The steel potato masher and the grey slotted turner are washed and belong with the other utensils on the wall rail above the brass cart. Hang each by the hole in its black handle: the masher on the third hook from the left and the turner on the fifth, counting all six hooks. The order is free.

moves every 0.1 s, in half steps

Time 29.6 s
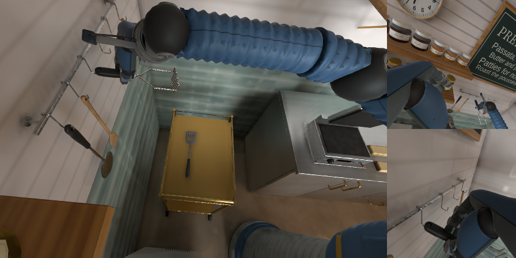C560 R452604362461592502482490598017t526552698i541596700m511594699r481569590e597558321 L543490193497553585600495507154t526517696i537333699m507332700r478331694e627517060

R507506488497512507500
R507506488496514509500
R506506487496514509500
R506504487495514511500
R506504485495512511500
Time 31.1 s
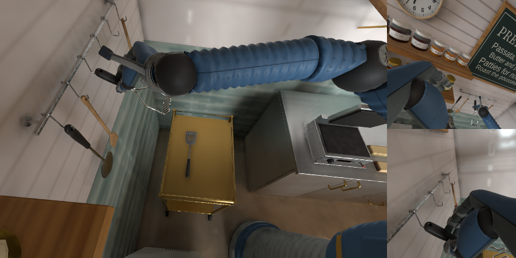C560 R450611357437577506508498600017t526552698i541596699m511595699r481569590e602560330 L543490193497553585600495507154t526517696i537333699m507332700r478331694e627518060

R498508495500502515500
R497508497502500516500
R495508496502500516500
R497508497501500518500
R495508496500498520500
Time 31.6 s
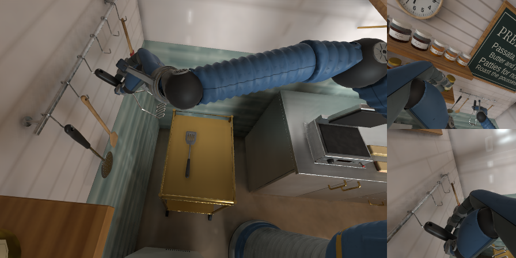C560 R448614357427568508509498600017t526552698i541595699m511595699r481569590e605562335 L543490193497553585600495507154t526517696i537333699m507332700r478331694e627518060

R495508496500498520500
R493510495500498520500
R493510497501500522500
R491510496501500522500
R491510496500500524500
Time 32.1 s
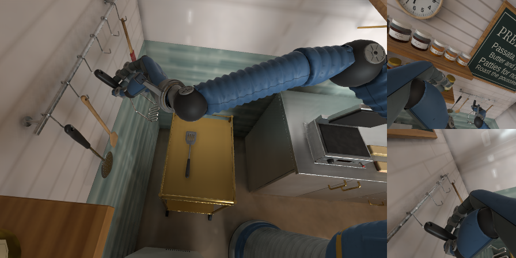C560 R446617357416554508509499600017t526552698i541595699m511595699r481569590e607565339 L543490193497553585600495507154t526517696i537333699m507332700r478331694e627518060

R491508496501500522500
R491508496503500523500t506526492m499487494
R488508497503500523500
R488508497502500525500e480550485
R488508497500500524500
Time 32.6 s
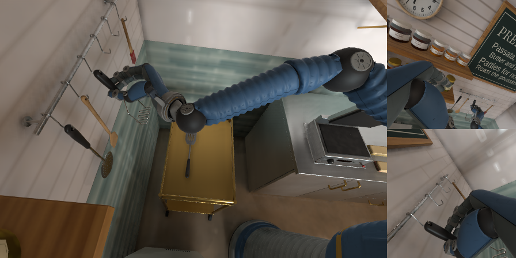C560 R442619358408537509509499600017t526552698i541596699m511595699r481569590e606572340 L543490193497553585600495507154t526517696i537333699m507332700r478331694e627518060

R487506499500500524500
R487506499501500522500
R488506497503500523500
R490506498503500523500
R490506498502500525500
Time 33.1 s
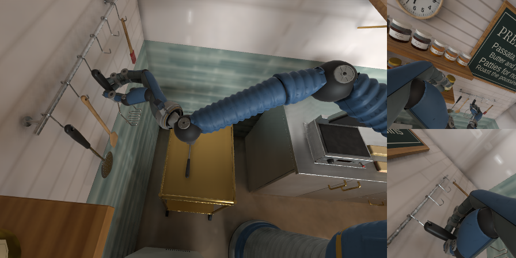C560 R438621358402519509509499600017t526552698i541596699m511594699r481569590e603580338 L543490193496553585600495507154t526517696i537333699m507332700r478331694e627517060

R488506497500500524500
R487508499501500522500
R490508498501500522500
R493506497503500519500
R497502497501502513500
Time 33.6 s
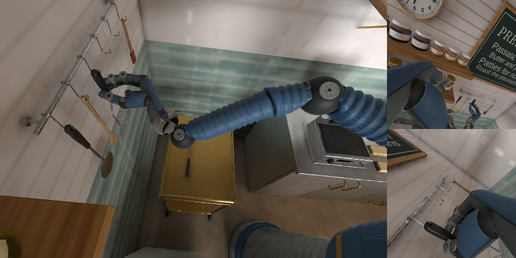C560 R434622358400501508508500600017t527552698i541596699m511594699r481569590e599589332 L543490193496553584600495507154t526517696i537333699m507332700r478331694e627517060

R499498497
hold
R505496498
hold
hold
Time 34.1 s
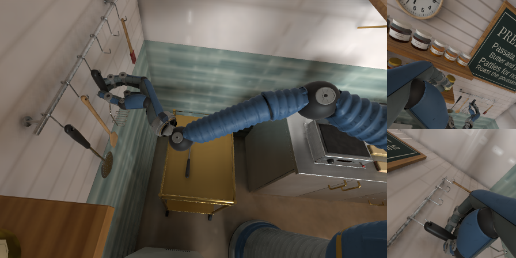C560 R434622358400498509509500600017t527552698i541596699m511594699r481569590e598591331 L543490193496553585600495507154t526517696i537333699m507332700r478331694e627517060

Rt503520495i499489497m499491496
Rt501507499i500496499m500497499
Rt500499500i500501500m500501500
Rt500498500i499502500m500502500
Rt500497500i499503500m500503500
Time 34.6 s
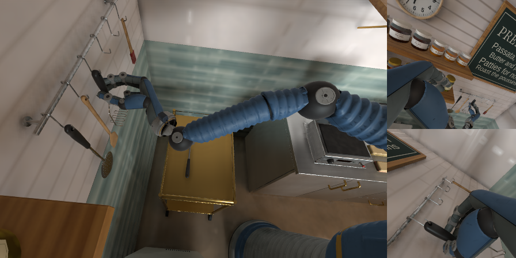C560 R434622358400499509509500600022t526549698i541598700m511596699r481569590e598591331 L543490193497553585600495507154t526517696i537333699m507332700r478331694e627517060

Rt500497500i500504500m500504500
R505494498t500489500i500512500m500513500r500497507
Rt500491500m500512500r500498508
Ri500508500m500509500r500498509
Rr500499509
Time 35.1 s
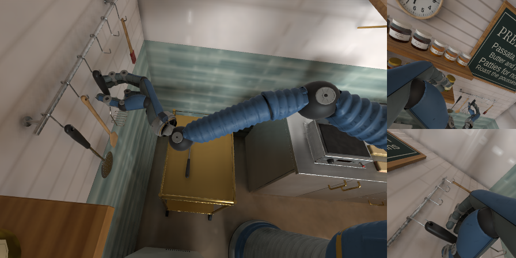C560 R434622358400499509509500600045t526539698i541610700m512610700r481566600e598591331 L543490193496553585600495507154t526517696i537333699m507332700r478331694e627517060

Rr500499507
Rr500499505
hold
hold
R508494497
R521494496
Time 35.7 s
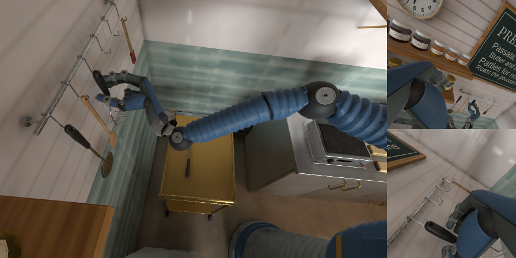C560 R434622358400499509509500600046t526539698i541611700m512611700r482564606e598590331 L543490193497553585600495507154t526517696i537333699m507332700r478331694e627517060

R539494495
R560496493
R573496492
R575496493
R563496495
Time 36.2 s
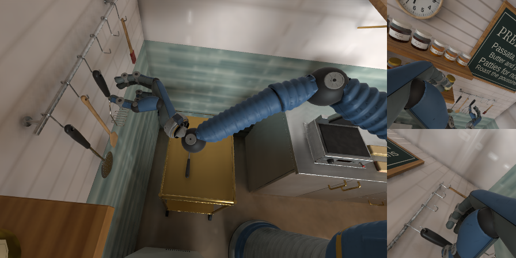C560 R446622357401499510510500599046t526539698i541611700m512611700r482564606e605586341 L543490193497553585600495507154t526517696i537333699m507332700r478331694e627517060

R545496496501498503500
R528494495
R516498494
hold
hold
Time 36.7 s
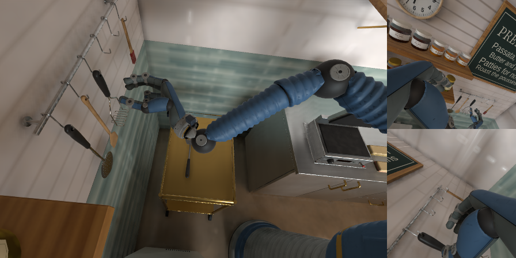C560 R452622357400499509509500600046t526539698i541611700m512611700r482564606e609584346 L543490193497553585600495507154t526517696i537333699m507332700r478331694e626517060

hold
hold
hold
hold
R504494495
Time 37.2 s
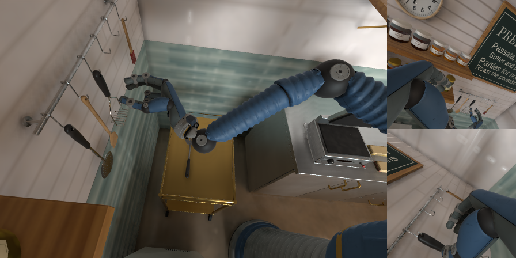C560 R453622357400498509509500600046t526539698i541611700m512611700r482564606e609584346 L543490193497553585600495507154t526517696i537333699m507332700r478331694e627517060

hold
hold
hold
hold
R503494497t500499500i500503501m499499499
Rt500487502i498517503m498486491
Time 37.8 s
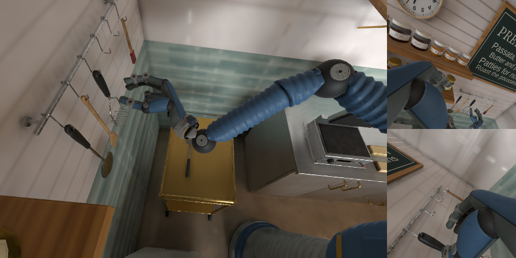C560 R453622357400498509509500600048t526538698i541613701m511610699r482564606e609584346 L543490193497553585600495507154t526517696i537333699m507332700r478331694e627517060

Rt500467503i495536503m498466465
Rt501458500i493544498m499466443
Rt501461496i488535495m497481441
Rt500475495i488519495m500493462
Ri494508497m502498483
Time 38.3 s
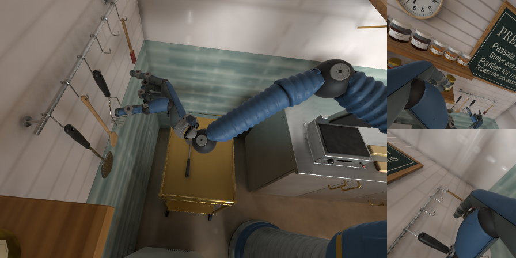C560 R453622357400498509509500600105t527487698i529664698m509572628r482564606e609584346 L543490193497553585600495507154t526517696i537333699m507332700r478331694e627517060

Ri498503499m502498492
hold
hold
R517510496504496495500t500514501i499483502
R532526496510490491500t500518501i499480502e514514517
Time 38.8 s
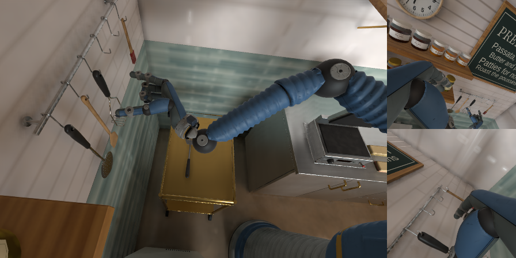C560 R454623356400500508508499600095t526492698i526655699m511570620r482564606e610584346 L543490193497553585600495507154t526517696i537333699m507332700r478331694e627517060

R554552497518484484500t500515501i500484501e538512538
R569568497524478480500t500512500i500487500
R576580496526474476500t500514500i500487500
R573586497528472475500t500513500i500488500
R565590495528472475500t500512500i500487500
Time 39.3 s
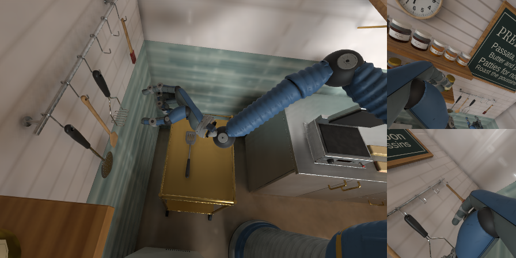C560 R468641355402517493490480597062t527514698i526633700m511570620r482564606e622584358 L544490193497553585600495507154t526517696i537333699m507332700r478331694e627518060

R556590496528472475500t500511500i500487497
R546590494526472474500t500510500i501488491
R539588495527472473500t500509496i503488482
R537588496527472473500t501509491i504489483
R536586498529472473500t502509485i503491490e511512509
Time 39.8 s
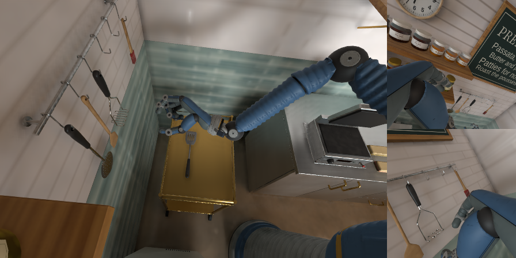C560 R477663354410538479464465586034t528531691i530611680m511570620r482564606e630585364 L543490193497553585600495507154t526517696i537333699m507332700r478331694e626518060

R534586497529472473500t501505490i501497497 Le488500508
R534586497528474471500t500502494i500498499
R535590495528474471500t501504492
R535586494527474473500
R538586492529474473500t501505495i500499500
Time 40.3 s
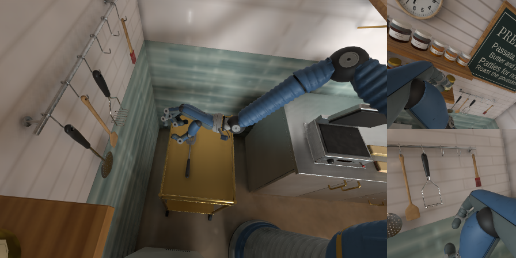C560 R485685353426561472439457567026t529538677i531608678m511570620r482564606e633587366 L543490193496553585600495507154t526517696i537333699m507332700r478331694e626518060

R541588491529476473500t500504499
R543588492529476473500
R545586491529474473500t500502500
R547586492529474473500t500502500
R547588492529474473500
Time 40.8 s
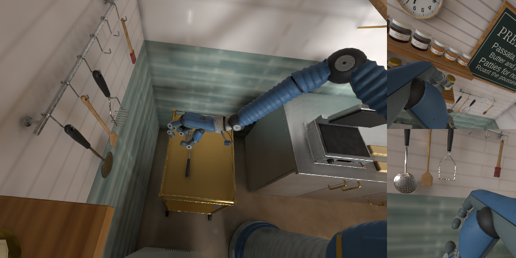C560 R495707352446580475419459543021t529542676i531607678m511570620r482564606e631587365 L543490193496553585600495507154t526517696i537333699m507332700r478331694e626518060

R546588489527476473500
R544590489527476473500
R546598489527478473500
R544604489524478475500
R542610490516484479500
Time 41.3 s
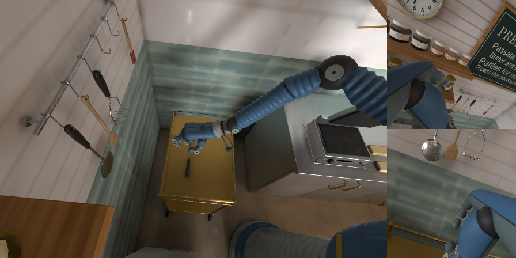C560 R506731350467593483406471519020t529543676i531607678m511570620r482564606e624591360 L543490193496553585600495507154t526517696i537333699m507332700r478331694e626518060

R536614492508490482500
R530612496503496484500
R526608496500500489500
R523592497499502493500
R521578496498502495500
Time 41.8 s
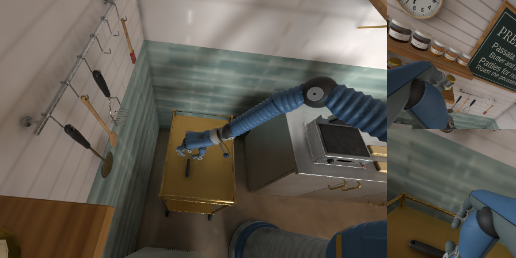C560 R513756350479596483403482515020t529543676i531607678m511570620r482564606e620607354 L543490193497553584600495507154t526517696i537333699m507332700r478331694e626518060

R514552497499502497500
R510534498501502498500e493546480
R504514495
R503502497
hold
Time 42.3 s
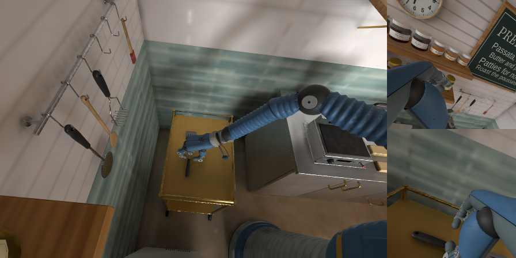C560 R514763350480597483403483516020t529543676i531607678m511570620r482564606e619615352 L543490193496553585600495507154t526517696i537333699m507332700r478331694e626518060

hold
R503494497500500500500
hold
R502498494499500497500
R501508494497500492500
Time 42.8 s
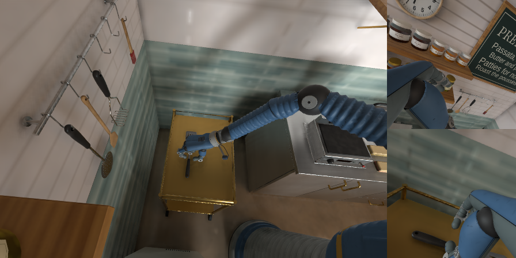C560 R514764350481597482403484516020t529543676i531607678m511570620r482564606e619615352 L543490193497553585600495507154t526517696i537333699m507332700r478331694e626518060

R498518495495500487500
R497526497494500484500
R496528498494502484500
R497532497496502485500
R497538497497502488500
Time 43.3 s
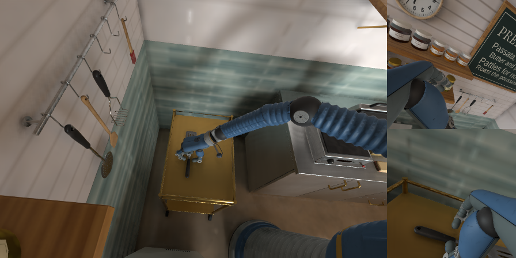C560 R513771349493597476401497516020t529543676i531607678m511570620r482564606e612620343 L543490193496553584600495507154t526517696i537333699m507332700r478331694e626518060

R498538495499500491500
R501530494
R501518494503502499500
hold
hold
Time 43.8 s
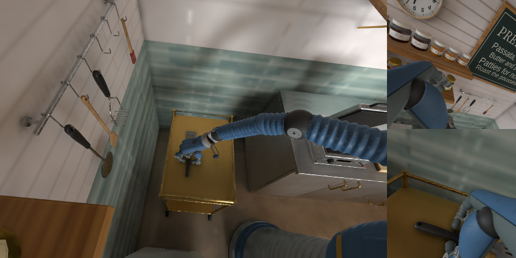C560 R513777349497597475401501516020t529543676i531607678m511570620r482564606e608628334 L543490193496553585600495507154t526517696i537333699m507332700r478331694e626518060

hold
hold
Rt500503500i500497501
R507494499t500505500i500495500
hold
